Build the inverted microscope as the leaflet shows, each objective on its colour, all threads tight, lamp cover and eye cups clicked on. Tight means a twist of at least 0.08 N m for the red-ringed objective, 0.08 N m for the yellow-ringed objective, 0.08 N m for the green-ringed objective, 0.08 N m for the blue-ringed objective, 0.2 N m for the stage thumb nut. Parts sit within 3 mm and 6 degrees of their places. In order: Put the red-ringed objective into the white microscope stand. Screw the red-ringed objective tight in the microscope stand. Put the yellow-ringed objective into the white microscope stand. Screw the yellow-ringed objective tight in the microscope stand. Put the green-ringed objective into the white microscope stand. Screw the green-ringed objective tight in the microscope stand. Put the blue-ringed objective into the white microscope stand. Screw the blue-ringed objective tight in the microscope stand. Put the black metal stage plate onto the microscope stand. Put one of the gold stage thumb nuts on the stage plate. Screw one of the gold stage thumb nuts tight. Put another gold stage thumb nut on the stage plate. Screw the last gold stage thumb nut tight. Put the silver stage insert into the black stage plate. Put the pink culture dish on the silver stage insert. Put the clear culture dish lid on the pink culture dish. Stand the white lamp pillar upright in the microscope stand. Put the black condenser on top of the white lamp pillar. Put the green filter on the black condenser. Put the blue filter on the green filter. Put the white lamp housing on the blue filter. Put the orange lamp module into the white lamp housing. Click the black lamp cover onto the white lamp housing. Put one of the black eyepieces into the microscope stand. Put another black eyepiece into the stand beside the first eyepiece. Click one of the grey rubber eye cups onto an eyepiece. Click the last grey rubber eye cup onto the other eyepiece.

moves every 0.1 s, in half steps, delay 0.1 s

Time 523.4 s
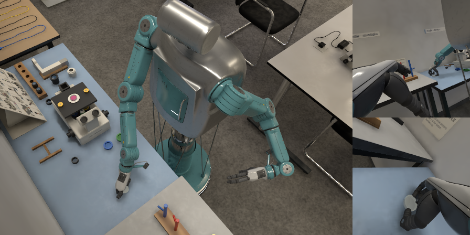C557 R463868377500600500459500409023t517520607i517572607m506543574e468782462 L593829385428567515563556554096t515512623i521394624m504394625e617778442

Rt500503499i501497499
R500502500t500504500i500497500m500500497
Rm500500497
Ri500496500m500500497
Rm500500497
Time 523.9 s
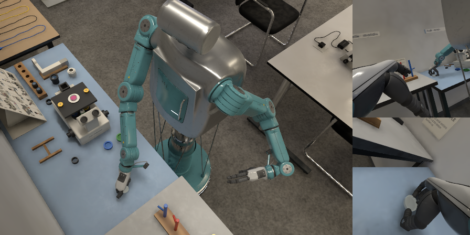C557 R463868377500600500459500409021t516521606i517571607m506544569e468782461 L593829385428567515563556554096t515512623i521394624m504394625e617778442

Rm500500497
hold
Rm501501497
hold
hold
R500494500
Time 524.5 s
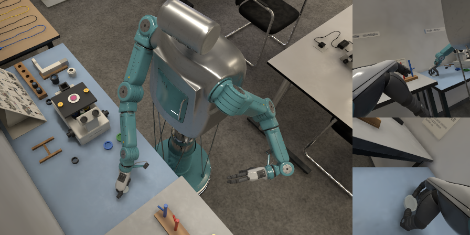C557 R463868377500600500459500409021t516521607i517571607m507545564e468782461 L593829385428567515563556554096t515512623i521394624m504394625e617778442

R502488501
R500484500
R500482500
R502478501
R505474504
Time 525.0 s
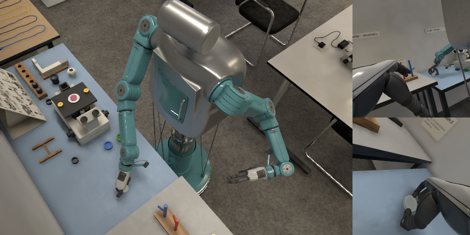C557 R463864377500600500459500409021t516521607i517571608m507545564e465782463 L593829385428567515563556554096t515512623i521394624m504394625e617778442

R518462510
R530450519e461500527
R540440526e460498531
R540436533
R533444534
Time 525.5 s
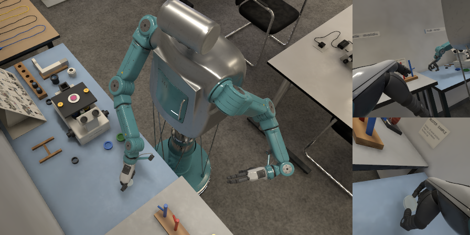C557 R471850382500600499459500409021t516521607i517571608m507545564e456783472 L593829385428567515563556554096t515512623i521394624m504394625e617778442

R524456529
R513476517
hold
hold
hold
hold
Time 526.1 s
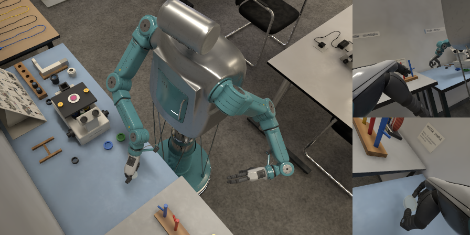C557 R474844386500600500459500409021t516521607i517571608m507545564e453783475 L593829385428567515563556554096t515512623i521394624m504394625e617778442

B499498502
B498492506
B496484513
R499500504 B493475520
B491467526
B490459532
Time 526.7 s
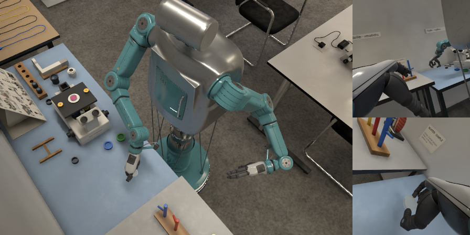C557 R474844390500600500462500407021t516521607i517571608m507545564e450783478 L593830393427567512561556557096t515512623i521394624m504394625e615778451

B488453537
B487447542
B486443545
B485439548
B485436551
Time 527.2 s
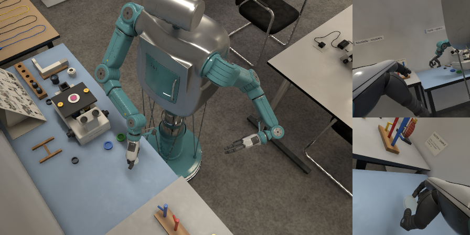C557 R473844409500600500478500402021t516521607i517571608m507545564e433783492 L589829431426567500550556566096t515512623i521394624m504394625e600778497

B485434552
B485434552
B485435551
B485437550
B485440548
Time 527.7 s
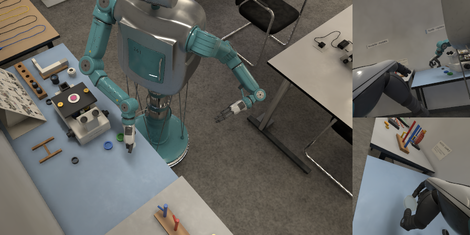C557 R467844430500600500498500400021t516521607i517571608m507545564e411783503 L577829475428567485536556575096t515512623i521394624m504394625e574778542

B486445545
B488450540
B489455535
R501500498 B490462530
B492470525
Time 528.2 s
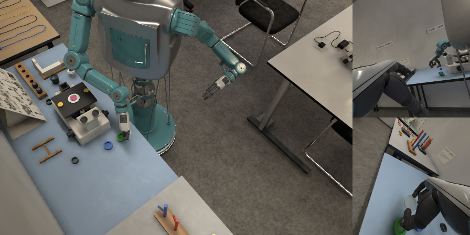C557 R460844445500600500514500401021t516521607i517571608m507545564e394783509 L561829507431567473524556579096t515512623i521394624m504394625e549778571

B494478518
B496486511
B498494505
hold
hold
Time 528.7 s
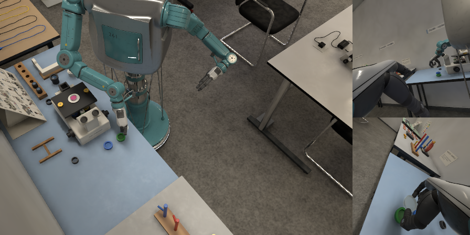C557 R457844450500600500519500402021t516521607i517571608m507545564e389783510 L555829517433567470520556581096t515512623i521394624m504394625e542778578

hold
hold
R492470499
R482440496500504500500
R471416492500512500500
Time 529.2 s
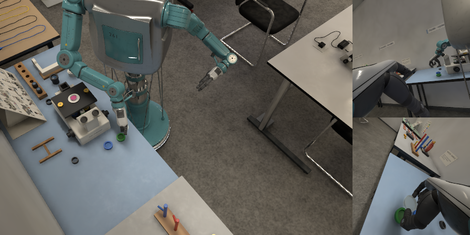C557 R457840449500600500519500402021t516521607i517571608m507545564e387782509 L555829517432567470520556581096t515512623i521394624m504394625e542778578

R463406491500518500500e470474483
R455402491500522500500e469470481
R446406492502524501500
R433416498502526501500
R423426508502528501500
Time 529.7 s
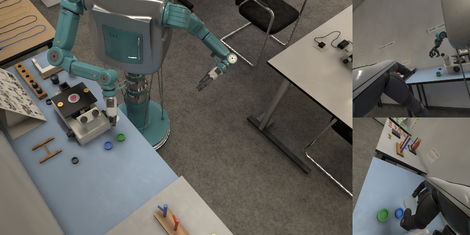C557 R446818448501600500503500400021t516521607i517571608m507545564e380777506 L555830517432567470520556581096t515512623i521394624m504394625e542778578

R413442519501530503500
R407460530501530503500
R404484539500530500500e436496537
R405502548500530500500
R409518556502528501500
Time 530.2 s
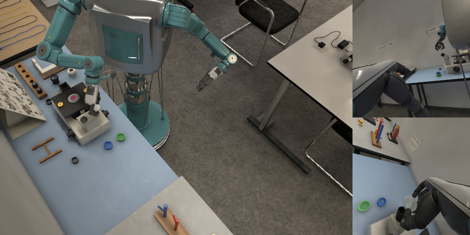C557 R421805455501600499475500403021t516521607i517571608m507545564e362774514 L555830517432567470520556581096t515512623i521394624m504394625e542778578

R414530561502528501500
R419538565502526501500
R422544566501526503500e448498577
R429546565501522503500e453492575
R437546561502518501500e458490572
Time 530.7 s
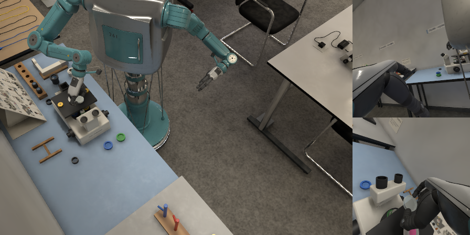C557 R399814472500600500452500412021t516521607i517571608m507545564e348775534 L555829517432567470520556581096t515512623i521394624m504394625e542778578

R452542553502512501500e465490564
R466532543e474488550
R483518524e486492529
Re495498509
R498502499
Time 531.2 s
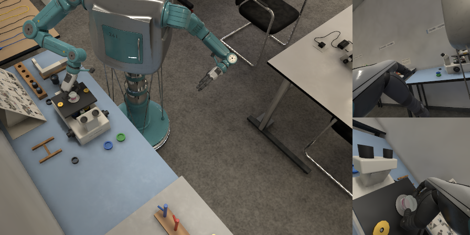C557 R390822482500600501446501416021t516521607i517571608m507545564e343773545 L555829517432567470520556581096t515512623i521394624m504394625e542778578

hold
hold
hold
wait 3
R501500498
hold
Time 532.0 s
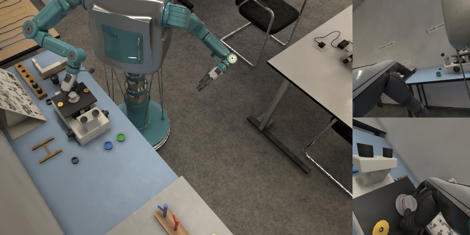C557 R390822482500600501446501416021t516521607i517571608m507545564e343773545 L555829517432567470520556581096t515512623i521394624m504394625e542778578

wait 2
R503502499
R503504497501500496500
R502508494
R501508496503500497500
R501508496
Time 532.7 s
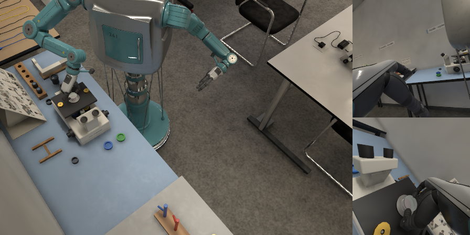C557 R390823481502600502446502416021t516521607i517571608m507545564e343773545 L555829517432567470520556581096t515512623i521394624m504394625e542778578

R501506498
R500506500
R500506500
R500506500
R500506500
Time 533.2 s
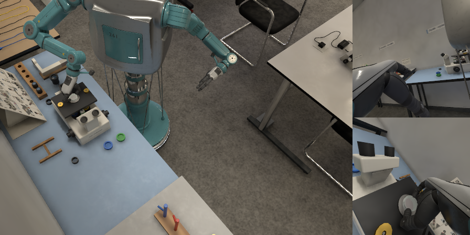C557 R390825481502600502446503416021t516521607i517571608m507545564e343774545 L555829517432567470520556581096t515512623i521394624m504394625e542778578

R500504500
hold
hold
hold
hold
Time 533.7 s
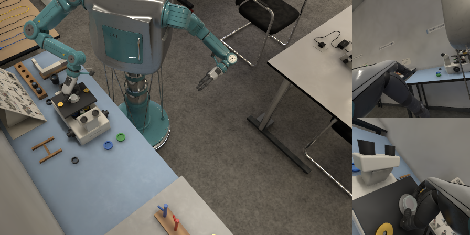C557 R390825481502600502446503416021t516521607i517571608m507545564e344774545 L555829517432567470520556581096t515512623i521394624m504394625e542778578

hold
Rt500501499i501498499
Rt499500500i500499500
Rt500499500i500501500
Rt500498500i500502500
Rt500497500i500502500
Rt499497500i499503500
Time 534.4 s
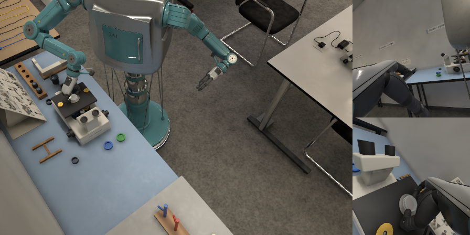C557 R390825481502600502446503416024t516520607i517573608m507545564e344774545 L555829517432567470520556581096t515512623i521394624m504394625e542778578

Rt499496501i499505500m500499504
Rt500498500m499500506
Rm499499507
Rm499500506
hold
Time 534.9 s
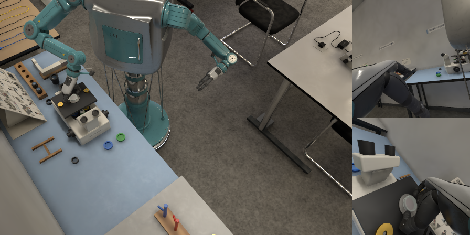C557 R390825481502600502446503416029t516516607i516578608m506544571e344774545 L555829517432567470520556581096t515512623i521394624m504394625e542778578

hold
R500486500m500500501
R498468499
R487454495500504500500
R470450490502508501500
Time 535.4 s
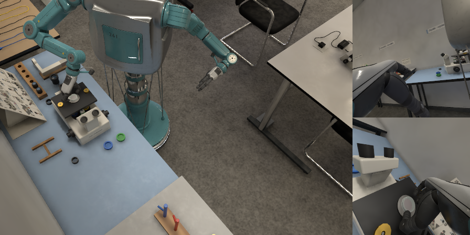C557 R390822481502600502446503416029t516516607i516578608m506544574e343773544 L555829517432567470520556581096t515512623i521394624m504394625e542778578

R439458479506518502500
R414472475510528501500e475462493
R403490475512534502500
R403504482512536502500
R408514492512536502500
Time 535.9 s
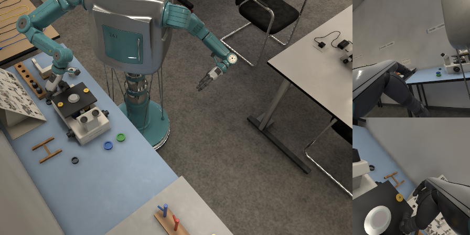C557 R371814476503600509429508430029t516516607i516578608m506544574e337765543 L555829517432567470520556581096t515512623i521394624m504394625e542778578

R410522503512536502500
R417530514512534502500
R426536523511534504500
R435540537511536504500
R442540546512536502500
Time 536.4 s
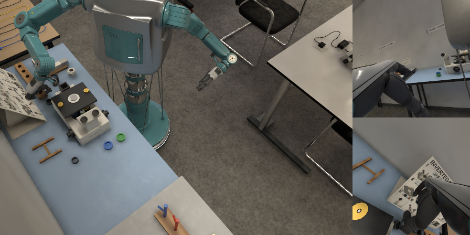C557 R349821479506598519410513458029t516516607i516578608m506544574e336763547 L555829517432567470520556581096t515512623i521394624m504394625e542778578

R454538554512534502500e494494519
R462534561511534504500
R469532566511536504500
R475532567512536502500
R480528569512536502500
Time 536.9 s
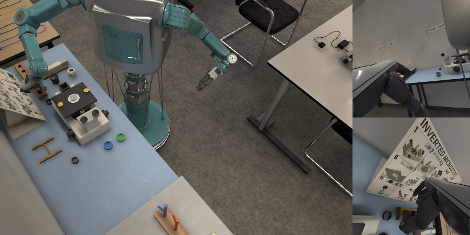C557 R338830495512596527401514491029t516516607i516578608m506544574e335763553 L555829517432567470520556581096t515512623i521394624m504394625e542778578

R484526573512536502500
R487524576512534502500
R488522578514534503500
R492522580515536501500
R494522580513536500500
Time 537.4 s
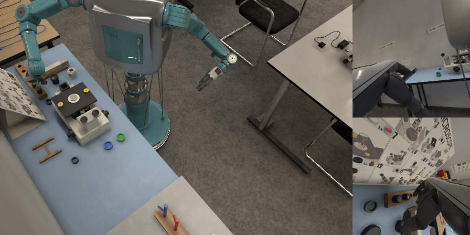C557 R335837516520593532404512525029t516516607i516578608m506544574e334761560 L555829517432567470520556581096t515512623i521394624m504394625e542778578

R495520583512536502500
R496518587512534502500
R497516590512534502500
R501516591512536502500
R502514594512536502500e492468525
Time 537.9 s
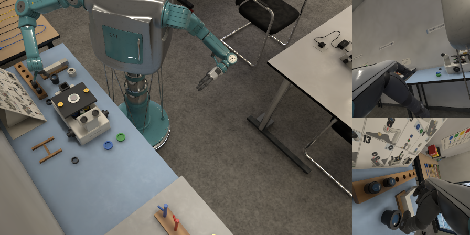C557 R334842539529589534417506556029t516516607i516578608m506544574e332756569 L555829517432567470520556581096t515512623i521394624m504394625e542778578

R502512594512532502500e490464522
R499510582510526501500
R501508564508520501500
R501504534504512499500
hold
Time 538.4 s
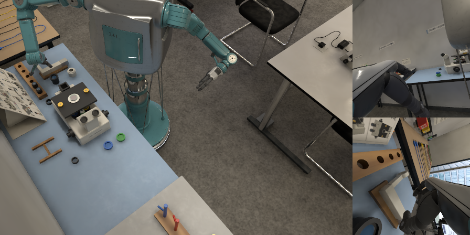C557 R335845560536587533433499575029t516516607i516578608m506544574e331750573 L555829517432567470520556581096t515512623i521394624m504394625e542778578

hold
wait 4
Rt500499501i500501502m500500501
Rt501495508i500507510m500501512
Rt502487515i502517516m499509532
Rt500478515i504522514m498538547
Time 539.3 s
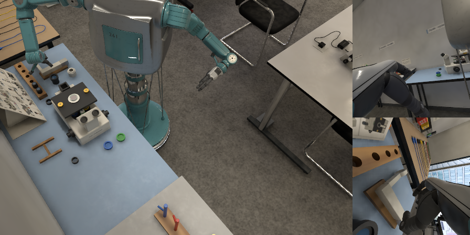C557 R335845560537587533434499575034t517513611i516583614m506543580e331750573 L555829517432567470520556581096t515512623i521394624m504394625e542778578

Rt497477509m498559539
Rt500484502i504507502m499546521
Rt499494499i502504499m500528502
Rt500498499m500513499
hold
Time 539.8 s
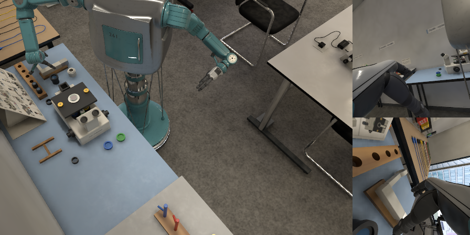C557 R335845560537587533434499575096t516489623i521603625m504600625e331750573 L555829517432567470520556581096t515512623i521394624m504394625e542778578

hold
hold
R500508500t499504501i501501500m500499500
R502518501500498500500t499513502i501495500m500493500
R502524501t500518502i500490500m500488500
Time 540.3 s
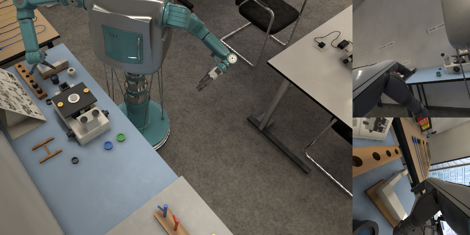C557 R335846560537587533434499575096t515492624i521601626m504605625e331751573 L555829517432567470520556581096t515512623i521394624m504394625e542778578

R503524499t500515501i500489500m500488500
R503524499t500511500i500490500m500488500
R503528499t500509500i500489500m500488500
R500532500i500490500m500488500
R502532501t500503500i500501500m501500500
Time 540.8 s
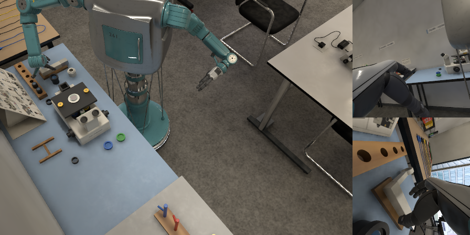C557 R335854560537587534433499575058t515511625i521583626m504585625e334758573 L555829517432567470520556581096t515512623i521394624m504394625e542778578

R502528501t500507500i500500499m501500500
R500522500t500498500m500499500
R500512500t500501500i500495500m500496500
Rt500499500i500498500m500498500
hold
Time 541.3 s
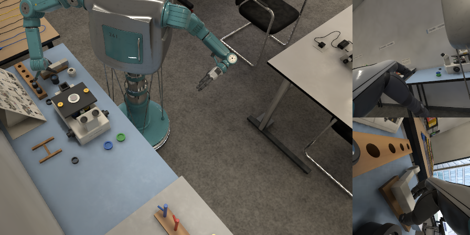C557 R336858560537587534433499575054t515513625i521581625m504583625e336762572 L555829517432567470520556581096t515512623i521394624m504394625e542778578

Rt500505500i500497500m500499500
Rt500500499i500499500m500498500
R498500499t500504500i500495500m500495500
Rt500504500i500495500m500495500
R499500497t500504500m500495500
Rt500504500i500495500m500495500
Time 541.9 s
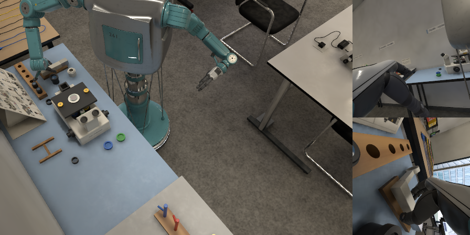C557 R335858560537587534433499575044t515518625i521576625m504578625e336762572 L555829517432567470520556581096t515512623i521394624m504394625e542778578

Rt500504500i500495500m500495500
Rt500504500i500495500m500495500
Rt500504500i500495500m500495500
Rt500504500i500495500m500495500
Rt500504500i500495500m500495500
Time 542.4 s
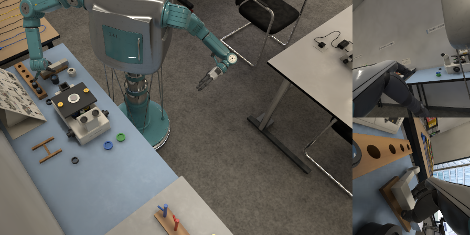C557 R335858560537587534433499575032t515523625i521569625m505571625e336762572 L555829517432567470520556581096t515512623i521394624m504394625e542778578

Rt500505500i500501500m500495500
R500500500t500505500m500495500
Rt500509498i500493499m500497499
Rt502525491i499481495m500491496
Rt504538483i499473490m500486494
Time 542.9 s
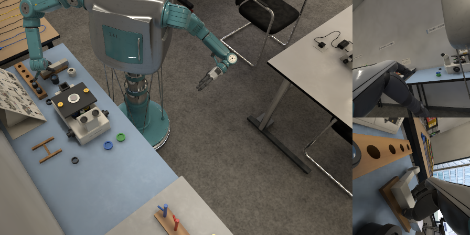C557 R335858560537587534433499574025t515527625i521567626m504568626e336762572 L555829517432567470520556581096t515512623i521394624m504394625e542778578

Rt505540480i499472488m500485493
Rt505541480i499471488m500483493
hold
hold
hold
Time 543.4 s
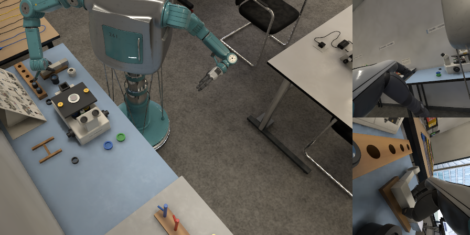C557 R335859560537587533433499575023t515528624i521566625m504567625e336762572 L555829517432567470520556581096t515512623i521394624m504394625e542778578

R500488500
R500474500
R500466500
R499462497501498498500
R496458494496492494500
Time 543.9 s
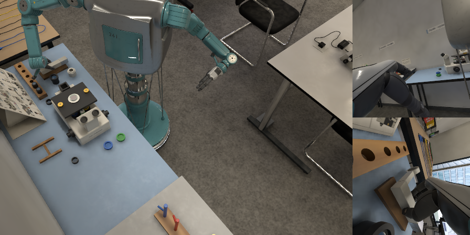C557 R335853560537587533433500574023t515528624i521566625m503567625e333757573 L555829517432567470520556581096t515512623i521394624m504394625e542778578

R491452489489486490500
R486452478486480487500
R481454468482476483500
R481456464481474483500
R483458464481472483500
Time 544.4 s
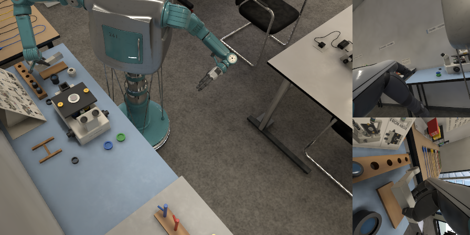C557 R332841553542586528421519559023t515528624i521566625m503567625e328741573 L555829517432567470520556581096t515512623i521394624m504394625e542778578

R486460466481472483500
R489460464481474481500
R491460465481474483500
R494460468481474483500
R498460470481474483500
